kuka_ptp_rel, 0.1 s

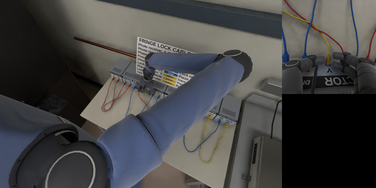R joints 86 27 -117 103 -54 -8 70, 679 -38 48, 0 16 -99, -6 99 16, 17, tips 0 -20 159, 15 18 161, -15 19 160. Torso joints 934. Base. Camera 135 -369 1001, 45 31 -84, 47 -88 -7

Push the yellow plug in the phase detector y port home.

PTP_REL {A1 0.77, A2 1.32, A3 -0.04, A4 2.07, A5 -0.37, A6 -0.28, A7 0.52}
GRIP(18.0)
